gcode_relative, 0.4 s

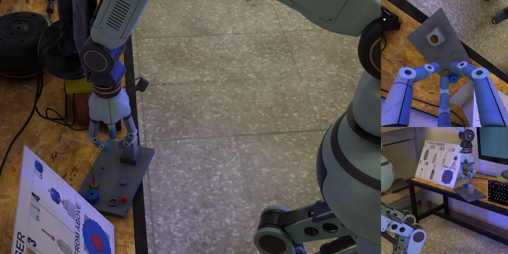R 490 -50 122, -1 -3 -100, -41 91 -2, 24, tips 0 -20 147, 17 10 147, -17 10 147. Camera 87 908 1102, 17 -72 -67, -97 -25 2

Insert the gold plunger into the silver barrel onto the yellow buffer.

G91 G1 X30.1 Y46.3 Z-5.8 A1.3 B-0.4 C0.6 S23.5
